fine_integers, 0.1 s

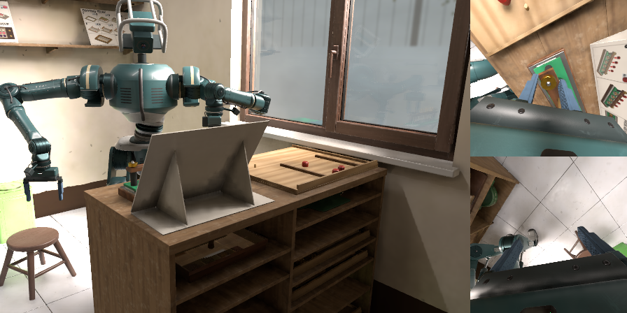R 281 -380 683, 0 0 -100, 0 -100 0, 110. L 396 284 908, 0 0 -100, 100 -6 0, 40. Base. Camera 1866 144 1244, -96 14 -25, 15 99 2
28108,-38034,68345,-31414,6,1,11000,39552,28378,90813,22837,21525,7,4040,0,0,0

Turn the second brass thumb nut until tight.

28110,-38043,68346,-31416,12,0,11000,39545,28422,90820,22862,21500,11,3740,2,-3,0
